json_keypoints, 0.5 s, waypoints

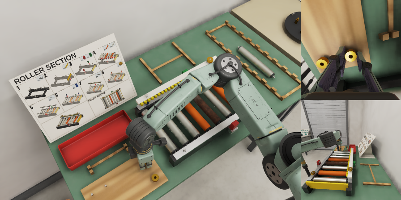R 536 338 883, 0 0 -100, 97 -26 0, 26. Base. Camera 236 486 1815, 46 -29 -84, -55 -84 -2
{"arm": {"points": [536.0, 337.7, 1003.5, 513.9, 343.8, 883.5, 558.0, 332.1, 883.5]}, "base": [0.0, 0.0, 0.000]}

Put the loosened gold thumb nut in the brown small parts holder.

{"arm": {"points": [535.9, 337.8, 1000.9, 508.0, 345.4, 880.9, 563.9, 330.6, 880.9]}, "base": [0.0, -0.1, 0.000]}
